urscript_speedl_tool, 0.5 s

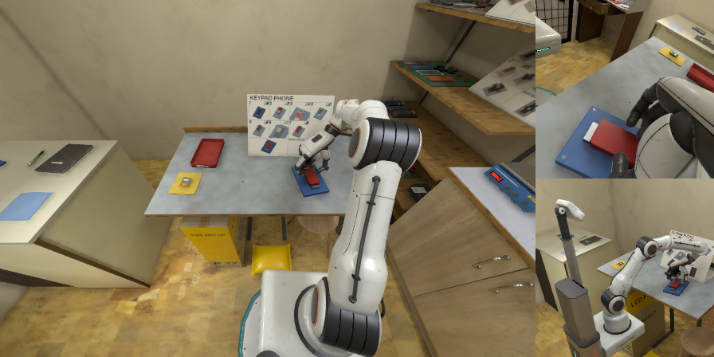R 199 602 546, 5 97 -22, -97 0 -23, 29, tips 23 32 155, 23 101 156, 9 62 105, -14 57 94, -30 56 84. Base. Head 3 49. Camera 650, 0 76 65, 100 0 0

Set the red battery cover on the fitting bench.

speedl(in_tool([-0.005, 0.002, 0.017, 0.00, 0.00, 0.00]), a=5)
rq_move(201)
set_thumb([0.000, 0.000, 0.000])
set_index([0.000, 0.000, 0.000])
set_middle([0.000, 0.000, 0.000])
set_ring([0.000, 0.000, 0.000])
set_little([0.000, 0.000, 0.000])
set_base([0.000, 0.000, 0.000])
set_head([0.00, 0.00])
